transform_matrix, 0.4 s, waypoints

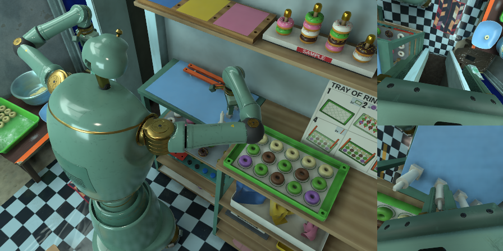R 523 -295 52, 0 0 -100, 75 66 0, 17. L 407 420 169, 0 0 -100, 1 100 0, 110. Base. Camera -355 -700 1105, 51 38 -77, 56 -83 -3
right matrix: -0.657 0.754 -0.001 0.523 0.754 0.657 0.000 -0.295 0.001 -0.001 -1.000 0.052; gripper: 0.017
left matrix: -1.000 0.007 0.001 0.407 0.007 1.000 -0.003 0.420 -0.001 -0.003 -1.000 0.169; gripper: 0.110
base: 0.000 0.000 0.000

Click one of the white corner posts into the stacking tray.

right matrix: -0.657 0.754 0.001 0.523 0.754 0.657 0.001 -0.294 0.000 0.001 -1.000 0.063; gripper: 0.010
